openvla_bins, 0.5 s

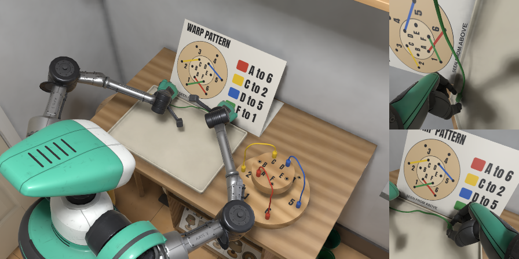R 74 -36 1620, -23 40 89, 58 -67 46, 1, tips 18 35 124, 19 58 125, 6 45 63, -11 43 56, -22 42 51. L -129 -122 1748, -47 12 88, -64 64 -43, 11, tips 15 -28 125, 15 -66 126, 6 -43 74, -10 -40 66, -21 -39 59. Base. Camera 1356, -5 -59 -80

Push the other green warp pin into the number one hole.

128 128 128 128 128 128 0 128 128 128 128 128 128 128 128 128 128 128 128 128 128 128 129 131 132 128 128 128 30 128 128 128 128 128 128 128 128 128 128 128 128 128 128 128 128 128 128
